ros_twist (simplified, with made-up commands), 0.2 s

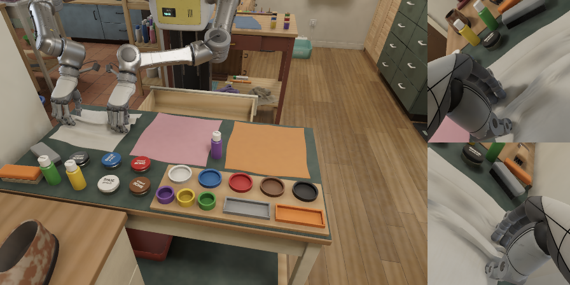R 760 -244 817, 3 -2 -100, 100 -6 3, 34, tips 14 25 134, 25 74 135, 7 75 135, -11 75 131. L 774 -55 817, 3 2 -100, -100 8 -3, 32, tips 15 -26 134, 25 -74 135, 7 -75 135, -11 -75 131. Base. Camera 1505 383 1376, -77 -12 -63, -15 99 0

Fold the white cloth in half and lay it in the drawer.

right_twist: {linear: {x: 0.001, y: 0.002, z: -0.001}, angular: {x: -0.18, y: 0.04, z: 0.13}}
right_gripper: {position: 0.044}
right_thumb: {thumb_x: 0.000, thumb_y: 0.000, thumb_z: 0.000}
right_index: {index_x: 0.000, index_y: 0.008, index_z: 0.000}
right_middle: {middle_x: 0.000, middle_y: 0.007, middle_z: 0.000}
right_ring: {ring_x: 0.000, ring_y: 0.009, ring_z: 0.000}
left_twist: {linear: {x: 0.000, y: 0.000, z: 0.000}, angular: {x: 0.18, y: 0.03, z: -0.13}}
left_gripper: {position: 0.044}
left_thumb: {thumb_x: -0.001, thumb_y: 0.008, thumb_z: 0.000}
left_index: {index_x: 0.000, index_y: -0.009, index_z: 0.000}
left_middle: {middle_x: 0.000, middle_y: -0.007, middle_z: 0.000}
left_ring: {ring_x: 0.000, ring_y: -0.009, ring_z: 0.000}
cmd_vel: {linear: {x: 0.000, y: 0.000}, angular: {z: 0.00}}
